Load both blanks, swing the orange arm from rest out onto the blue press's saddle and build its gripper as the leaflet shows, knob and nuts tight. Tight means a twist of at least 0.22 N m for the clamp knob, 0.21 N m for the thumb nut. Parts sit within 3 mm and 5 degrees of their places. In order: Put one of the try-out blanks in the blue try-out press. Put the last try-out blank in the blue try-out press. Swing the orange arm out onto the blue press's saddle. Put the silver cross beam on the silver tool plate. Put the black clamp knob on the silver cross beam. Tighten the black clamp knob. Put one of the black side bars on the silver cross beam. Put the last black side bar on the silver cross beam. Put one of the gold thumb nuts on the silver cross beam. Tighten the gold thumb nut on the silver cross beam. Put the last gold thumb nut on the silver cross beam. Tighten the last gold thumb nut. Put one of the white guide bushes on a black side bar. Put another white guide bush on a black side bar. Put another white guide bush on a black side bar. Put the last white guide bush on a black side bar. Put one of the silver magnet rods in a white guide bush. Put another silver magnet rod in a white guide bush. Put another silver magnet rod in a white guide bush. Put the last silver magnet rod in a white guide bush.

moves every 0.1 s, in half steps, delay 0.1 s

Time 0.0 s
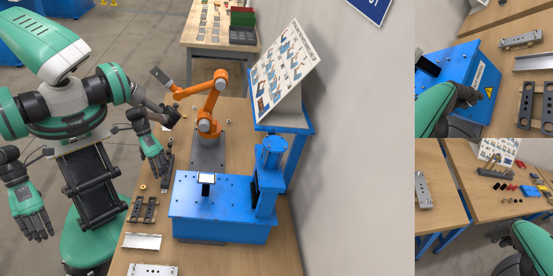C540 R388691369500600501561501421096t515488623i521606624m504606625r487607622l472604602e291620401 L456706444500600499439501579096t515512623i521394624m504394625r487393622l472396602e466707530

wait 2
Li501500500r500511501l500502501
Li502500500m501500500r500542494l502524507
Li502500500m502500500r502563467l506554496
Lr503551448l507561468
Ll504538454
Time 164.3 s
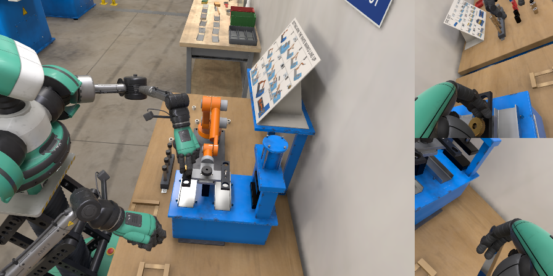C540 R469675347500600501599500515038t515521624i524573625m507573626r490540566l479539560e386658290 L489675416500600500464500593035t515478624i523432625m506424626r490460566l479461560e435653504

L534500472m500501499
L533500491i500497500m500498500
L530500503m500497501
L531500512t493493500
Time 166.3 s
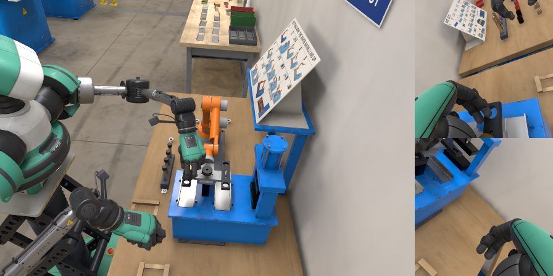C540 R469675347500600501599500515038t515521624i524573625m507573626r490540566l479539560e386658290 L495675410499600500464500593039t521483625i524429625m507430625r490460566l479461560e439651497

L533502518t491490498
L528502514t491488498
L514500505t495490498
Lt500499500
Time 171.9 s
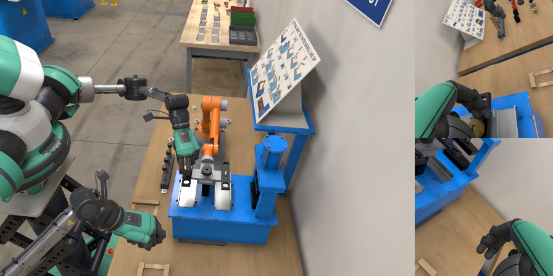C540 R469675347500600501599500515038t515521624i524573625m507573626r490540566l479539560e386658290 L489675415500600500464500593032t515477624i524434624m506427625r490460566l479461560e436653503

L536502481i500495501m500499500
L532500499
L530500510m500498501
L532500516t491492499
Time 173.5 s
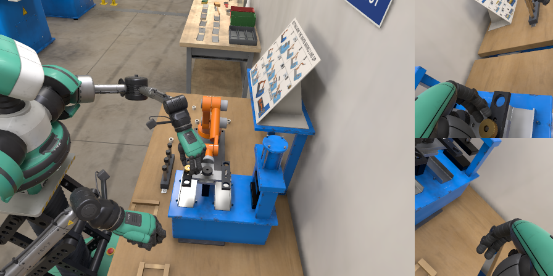C540 R469675347500600501599500515038t515521624i524573625m507573626r490540566l479539560e385658290 L495675415500600499439500579034t515477624i524429625m506429625r490460566l479461560e436652502

hold
hold
hold
L497498500
hold
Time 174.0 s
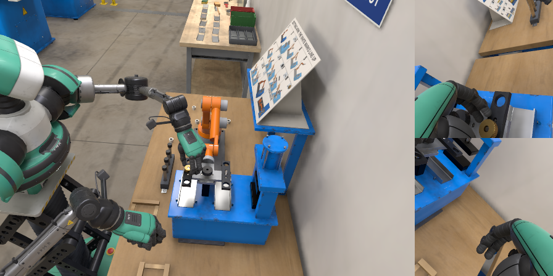C540 R469675347500600501599500515038t515521624i524573625m507573626r490540566l479539560e385658290 L495675415500600500438500579034t515477624i524429625m506429625r490460566l479461560e437652502

hold
hold
L500502503t500495500i500504500m500505500
L501504504503500500500
L501504504t500495500i500504500m500506500
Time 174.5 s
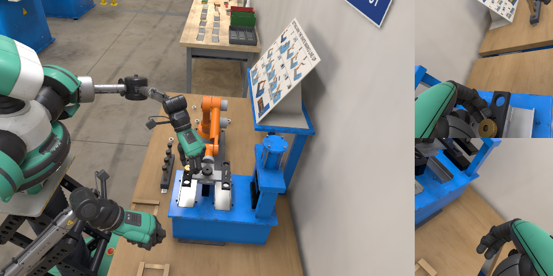C540 R469675347500600501599500515038t515521624i524573625m507573626r490540566l479539560e385658290 L495675415500600500438500579030t515475624i524431625m506431626r490460566l479461560e436652502

Lt500495500i500504500m500506500
Lt500496500i500499500m500501500
Lt500500499i500501500m500501499
Lt501488496i499506498m500507497r500500499l500500499
L498500501500502500500t502475491i498513496m499514494r500500497l500500497e498494504
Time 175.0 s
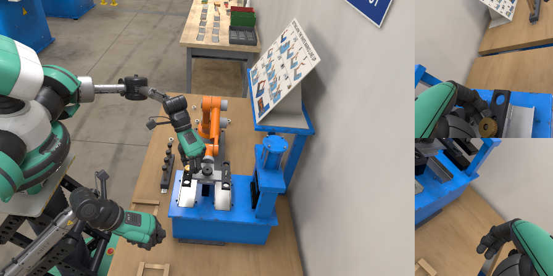C540 R469675347500600501599500515038t515521624i524573625m507573626r490540566l479539560e385658290 L495676415500600501438499579024t515471624i524432625m506434626r490460566l479461560e436652502

L500500500499516498500t504467486i498518494m499518492
L500498500499530498500r500500497l501500497
L500498500498536501500r500500497l501499497
L500498500498534501500
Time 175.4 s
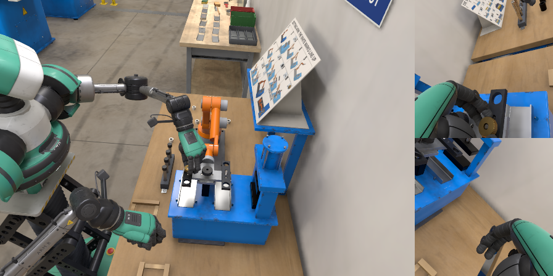C540 R469675347500600501599500515038t515521624i524573625m507573626r490540566l479539560e385658290 L495676416501600500451500587019t517469624i524434625m506437625r490460562l479461556e436651502

L497498500500522500500t501469486r500500497l500500498
Li497518494r500500497l500500498
hold
Lt498469487m500514494r500499498l500499498
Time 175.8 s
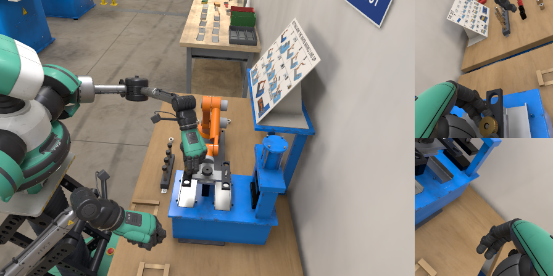C540 R469675347500600501599500515038t515521624i524573625m507573626r490540566l479539560e385658290 L496676416500600500462500593018t519468624i524433625m506438624r490460559l479460553e437652501

L497498500500502500500
L497498500500514500500
L497498500500526500500r499499499l500499499
L497498500500530500500t497470487
L497498500500532500500
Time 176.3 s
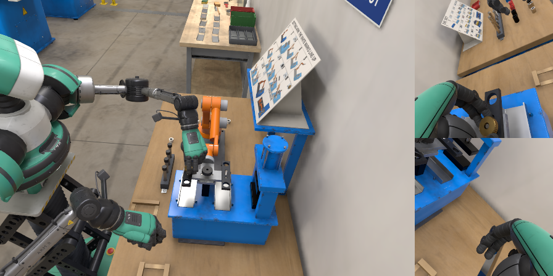C540 R469675347500600501599500515038t515521624i524573625m507573626r490540566l479539560e385658290 L496676416500600500472500596018t519468624i523433625m506438625r490459557l479459552e438652499

L497498500500532500500m500513494r500499499l500499499
L497498500500532500500t496469486
L496498498500532500500
L496498498500532500500
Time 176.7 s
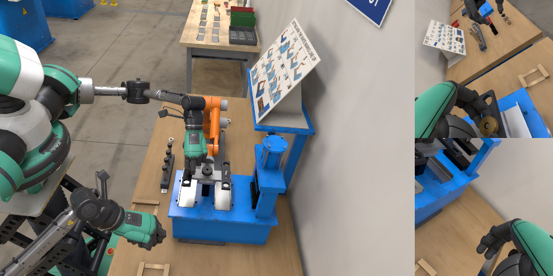C540 R469675347500600501599500515038t515521624i524573625m507573626r490540566l479539560e385658290 L496676416501600500494500600018t520469624i523433625m506439625r490458556l478458551e440652495

L494498499500524500500t493469486m500511495r500499500
L494498499501516502500
L497498500500494500500
Lt501472487i498520493
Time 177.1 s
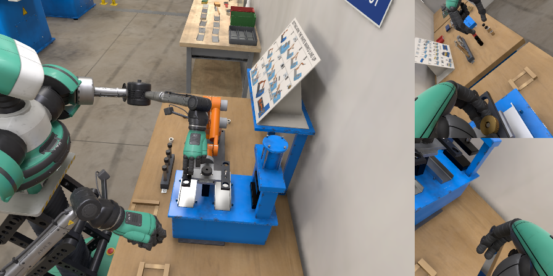C540 R469675347500600501599500515038t515521624i524573625m507573626r490540566l479539560e385658290 L496676415500600500511500599015t512467623i523433625m506441624r490457556l478458551e441651491

Lt511478491i497522492m499510496
Lt511488496i498517495m499511495
hold
L495498511t511491497i498514495m499510495l500500501
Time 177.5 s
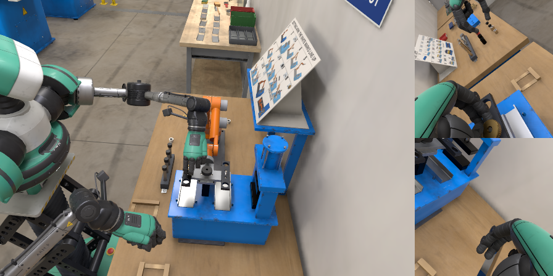C540 R469675346500600501599500514038t515521624i524573625m507573626r490540566l479539560e385658290 L496676414501600499506501600000t506448616i523439624m506444623r490457556l478458551e441652492

L491498514503500500500t508505503i499505498m499502498r500501503
L489496515t504522507i500495500m500491500r500501504l501502504
Lt504530508i500491500m500487501r500502508l501502505
L491496514501500502500t505532508i500490500
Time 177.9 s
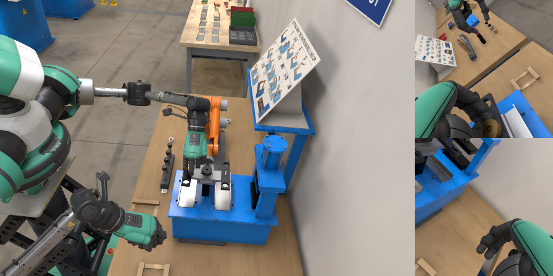C540 R470676346500600501599500514038t515521624i524573625m507573626r490540566l479539560e385658290 L496675414501600500506500600000t505447616i524437625m506440625r490458558l478458552e441652492

Lt508532507i500494500
Lt512527504m500498500r500500502l500500502
Lt508507501r500500502
L502500499501486502500t503496500l500500502
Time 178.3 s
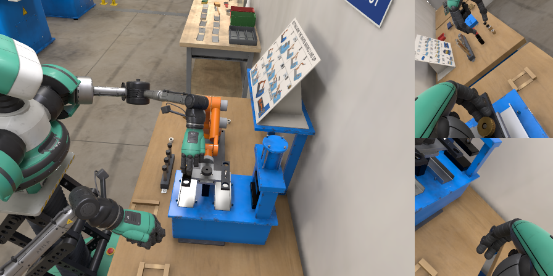C540 R469675347500600501599500515038t515521624i524573625m507573626r490540566l479539560e385658290 L494675417500600500507500600040t513483624i524428625m506428626r490459565l478460556e440652493

L500500500500462500500
L498498501500444500500t499494500
L497498502500436500500l500501501
L498498501500436500500t499499500
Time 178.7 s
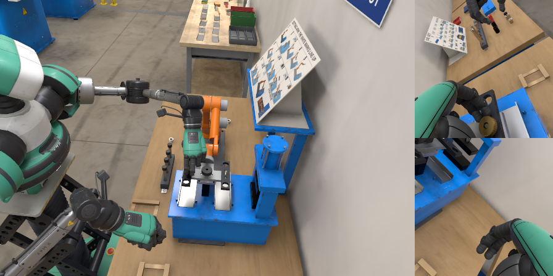C540 R469675347500600501599500515038t515521624i524573625m507573626r490540566l479539560e385658290 L495675416500600500482499598036t516479624i524428625m506429625r490459566l478460558e438652498

L502500499502436499500
L502500499500448500500i500501500l501500501
L500498500500474500500e497492510
hold
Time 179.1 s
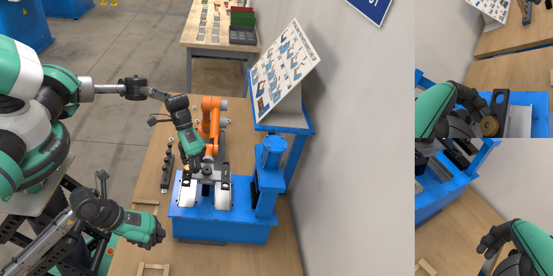C540 R469675347500600501599500515038t515521624i524573625m507573626r490540566l479539560e385658290 L495675416500600500441500581035t515478624i524428625m506429625r490460566l478461559e436652503

L500498500
hold
L499502498t500496500i500504500m500505500
L498504497499500498500
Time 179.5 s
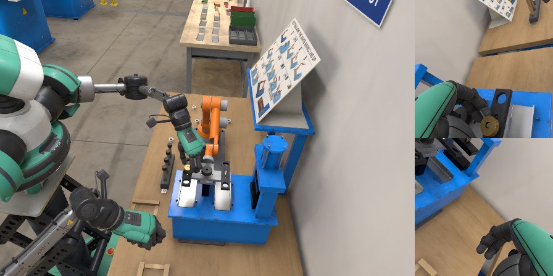C540 R469675347500600501599500515038t515521624i524573625m507573626r490540566l479539560e385658290 L495675416500600500439499579034t515478624i524429625m506429625r490459566l479461560e436651503

L498504497t500496500i500504500m500505500
Lt500496500i500504500m500505500
L500502500i500499500m500503500
Lt500497500m500500499
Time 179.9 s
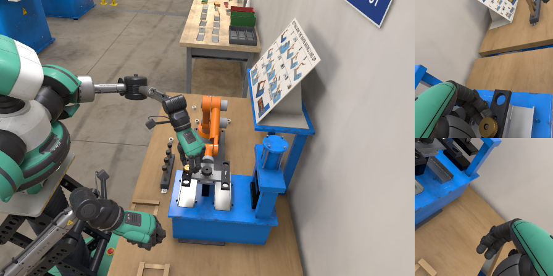C540 R469675347500600501599500515038t515521624i524573625m507573626r490540566l479539560e385658290 L495676416500600500439500579024t515473624i524433625m506434626r490459566l479461560e436652503

Lt500501500i500501500m500502499
Lt501489497i499507499m500507498r500500498l500500499
L498500501500508500500t502478493i498513497m500513496r500500497l500500497
L500500500500522500500t503470488i498516495m499516493
L500500500500532500500t504469487i498517494m499517492r500500497l501500497
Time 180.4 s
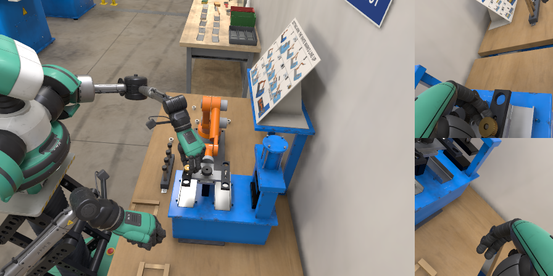C540 R469675347500600501599500515038t515521624i524573625m507573626r490540566l479539560e385658290 L495676416500600500440500580021t515470624i524434625m506436625r490459565l479461559e436652503

L497500500500536500500m500515493r500500497l501499498
L496498498498530501500t503469487i498519494l501499498
L496498498498518501500t502470487r500500497l500500498
L493498498500506500500l500500498
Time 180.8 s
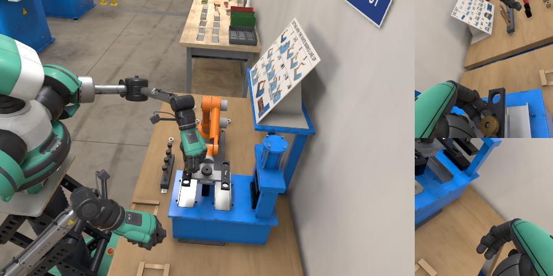C540 R469675347500600501599500515038t515521624i524573625m507573626r490540566l479539560e385658290 L496676416500600499460501592017t517468623i524433625m506440624r490460561l479460555e437652501

hold
Li496520493m499511495r500499497l500499498
L492500496501508502500
L495500496501520502500
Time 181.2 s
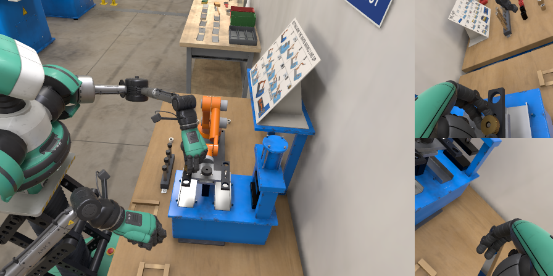C540 R469675347500600501599500515038t515521624i524573625m507573626r490540566l479539560e385658290 L496676416500600499462501593016t517468624i525433625m506441624r490460559l479460553e437653501

L496500498500530500500t501470486r499499499l500499499
L496500498500534500500
L493500498500534500500t498470487m500509496l500499499
L493498498500534500500i499522493r500499499
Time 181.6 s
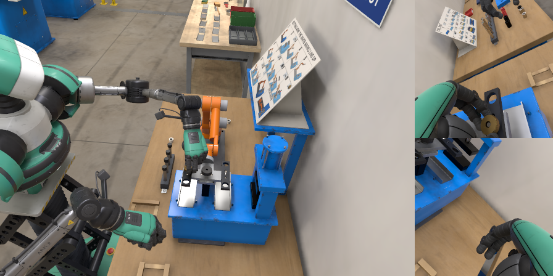C540 R469675347500600501599500515038t515521624i524573625m507573626r490540566l479539560e385658290 L496676416500600499479501598016t519468623i522432625m505442623r490458557l478458552e438653498

L493498498501530502500
L497498500500498500500t495470486i499522492m501507496r500499499
L493498500t501473488i497523492m501502499
Lt509475488i497522493m500507497
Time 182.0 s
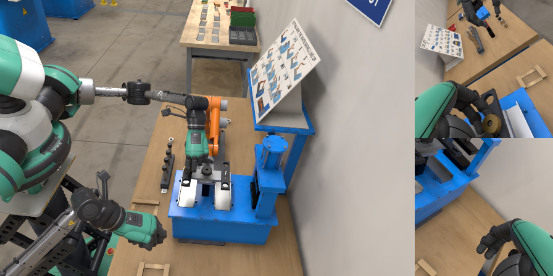C540 R470675347500600501599500515038t515521624i524573625m507573626r490540566l479539560e385658290 L497676416500600499492501600005t510461621i524433626m505449620r490457556l478458551e440653495

hold
hold
L480496500503500500500t510476490i496521493
L472494499t508483494i496517495m500503499r500500501l501501501
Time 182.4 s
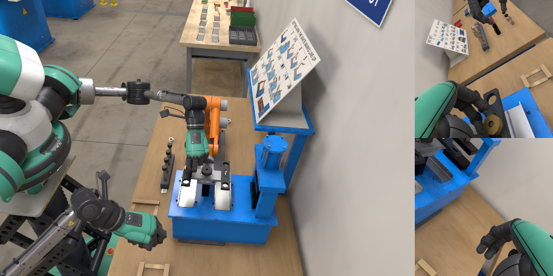C540 R470675347500600501599500514038t515521624i524573625m507573626r490540566l479539560e385658290 L497676416500600498489502599003t509459621i525434626m506449621r490457556l478458551e439653496

L472494499504502502500t508500500i498506498m500492502r500503503l501502503
Lt507518504i500497499m500483504r500502506l501503506
Lt507521504i500496499m500482504r500502508l500501505
Lt509520503i500497499m501477505l500501503
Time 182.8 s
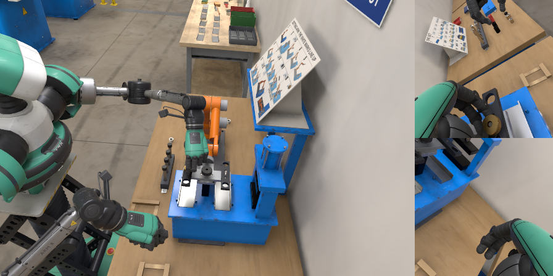C540 R471676347500600501599500515038t515521624i524573625m507573626r490540566l479539560e386658290 L497676416500600500488500599008t508462621i524431626m505447621r490460559l479460554e439652496

Lt504509501m501477505r500500504l500500502
L479496488500498500500t502502500m501477504l500500502
L491496494502470499500t499498500i500502500m502491501
L500498500500442500500t499498500m501504500l500500502
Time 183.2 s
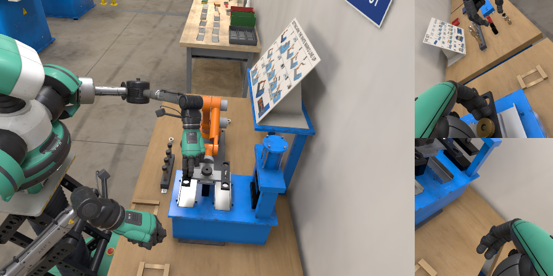C540 R469675347500600501599500515038t515521624i524573625m507573626r490540566l479539560e385658290 L493675416500600501488499599040t516480624i524428625m506422626r490460565l478461558e439653497

L505500504500428500500m500509499
L502500503500432500500
L500498500499458498500
Lm500501500
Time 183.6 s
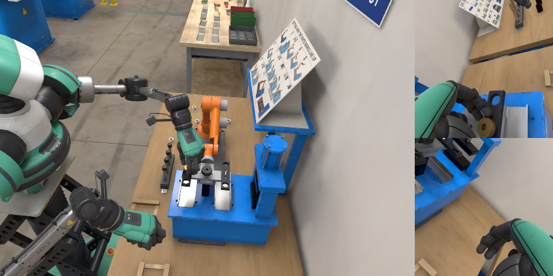C540 R469675347500600501599500515038t515521624i524573625m507573626r490540566l479539560e385658290 L494675416500600501444499583035t515478624i524429625m506427625r490460566l478461560e436652502

L499498498500498500500
hold
Lt500497500i500502500m500502500
L503504500t500495500i500505500m500505500
